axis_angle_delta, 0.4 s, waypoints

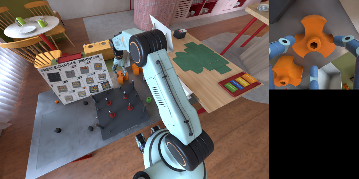R 596 77 907, 0 0 -100, 94 33 0, 80, tips 0 -48 147, 42 24 146, -42 24 147. Base. Camera 37 183 1489, 49 -21 -85, -38 -92 0

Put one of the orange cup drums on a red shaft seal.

position: -0.2 -0.1 -5.4; gripper: 8.1; thumb: 0.0 0.0 0.0; index: 0.1 0.0 0.0; middle: 0.0 0.0 0.0
base: 0.0 0.0 0.0
